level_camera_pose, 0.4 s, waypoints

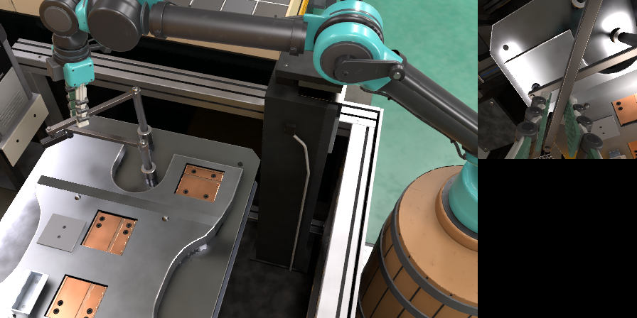R -342 815 726, -14 98 -11, 59 0 -81, 19. Camera 990, 0 80 60, 100 0 0
R414704432486598489559500419019

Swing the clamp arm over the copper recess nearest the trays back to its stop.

R413704434484598490554500416018
